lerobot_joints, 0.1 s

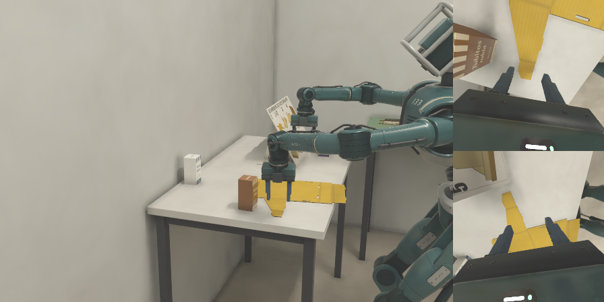R joints 88 49 -86 84 95 -88 124, 527 -271 139, 0 13 -99, -100 0 0, 66. L joints 86 37 -97 76 95 -75 -47, 550 194 63, 1 -14 -99, -100 -7 0, 58. Torso joints 365. Base. Camera 301 1682 647, 27 -92 -27, -96 -28 -1
{"right_j1.pos": 87.9, "right_j2.pos": 49.2, "right_j3.pos": -85.9, "right_j4.pos": 83.5, "right_j5.pos": 94.7, "right_j6.pos": -88.1, "right_j7.pos": 124.5, "right_grip.pos": 60, "left_j1.pos": 86.2, "left_j2.pos": 36.7, "left_j3.pos": -97.2, "left_j4.pos": 76.5, "left_j5.pos": 95.4, "left_j6.pos": -74.6, "left_j7.pos": -47.5, "left_grip.pos": 52, "t1.pos": 365.0, "forward.pos": 0.0, "left.pos": 0.0, "turn_left.pos": 0.0}

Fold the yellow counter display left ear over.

{"right_j1.pos": 88.0, "right_j2.pos": 49.2, "right_j3.pos": -86.3, "right_j4.pos": 83.5, "right_j5.pos": 94.9, "right_j6.pos": -87.7, "right_j7.pos": 124.4, "right_grip.pos": 60, "left_j1.pos": 82.9, "left_j2.pos": 35.0, "left_j3.pos": -97.6, "left_j4.pos": 73.8, "left_j5.pos": 93.8, "left_j6.pos": -71.7, "left_j7.pos": -48.5, "left_grip.pos": 52, "t1.pos": 367.1, "forward.pos": -0.2, "left.pos": -0.3, "turn_left.pos": 0.0}
